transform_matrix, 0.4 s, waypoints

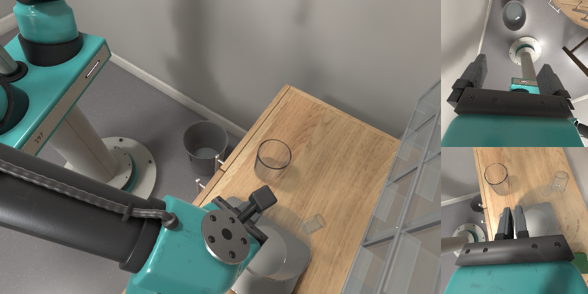R 758 -260 989, 38 72 -58, 90 -43 6, 8. L 547 287 1080, 0 0 -100, 0 -100 0, 94. Camera 729 -395 1419, -11 49 -87, 96 28 4
right matrix: 0.205 0.901 0.382 0.758 0.548 -0.429 0.718 -0.260 0.811 0.062 -0.582 0.989; gripper: 0.008
left matrix: 1.000 -0.001 0.002 0.547 -0.001 -1.000 -0.002 0.287 0.002 0.002 -1.000 1.080; gripper: 0.094

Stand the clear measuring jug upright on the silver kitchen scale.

right matrix: 0.224 0.903 0.366 0.760 0.584 -0.426 0.691 -0.261 0.780 0.059 -0.623 0.963; gripper: 0.000
left matrix: 1.000 -0.001 0.001 0.547 -0.001 -1.000 -0.002 0.287 0.001 0.002 -1.000 1.080
